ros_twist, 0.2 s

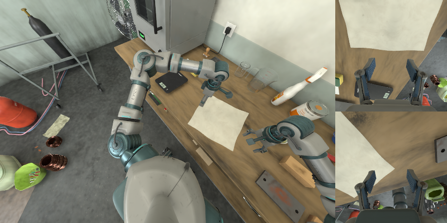R 451 -191 1015, -1 -1 -100, -51 -86 1, 73. L 505 121 1024, 0 1 -100, -99 -11 0, 74. Base. Camera 84 41 1586, 34 31 -89, 66 -75 0

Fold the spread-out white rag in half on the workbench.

right_twist: {linear: {x: 0.098, y: 0.049, z: -0.017}, angular: {x: 0.02, y: -0.01, z: -1.02}}
right_gripper: {position: 0.067}
left_twist: {linear: {x: 0.002, y: -0.017, z: -0.026}, angular: {x: 0.01, y: 0.01, z: 0.00}}
left_gripper: {position: 0.067}
cmd_vel: {linear: {x: 0.000, y: 0.000}, angular: {z: 0.00}}
